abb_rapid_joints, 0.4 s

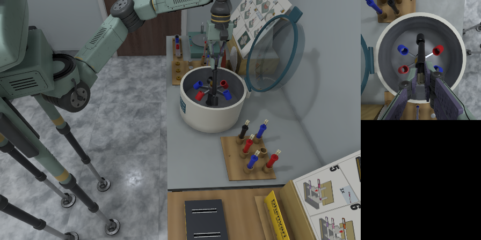R joints -41 110 75 77 64 104 65, 766 -43 255, -5 -17 -98, -94 33 -1, 12. Torso joints 608. Base. Camera 373 -624 732, 25 59 -77, 92 -38 1
MoveAbsJ [-41.2,109.7,75.2,77.3,63.7,103.7,65.5], vmax, fine, tool0;
g_MoveTo 12.0;
Set_torso [608.1];
Set_base [0.0,0.0,0.0];

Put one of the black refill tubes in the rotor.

MoveAbsJ [-40.3,108.1,77.0,81.7,65.5,100.2,61.7], vmax, fine, tool0;
g_MoveTo 8.2;
